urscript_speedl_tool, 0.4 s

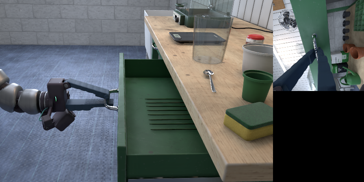R -77 366 705, 100 0 7, 0 100 0, 10. Camera 412, 1 42 91, 100 -2 0

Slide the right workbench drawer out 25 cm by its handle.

speedl(in_tool([0.000, 0.000, -0.047, 0.00, 0.00, 0.00]), a=5)
rq_move(254)
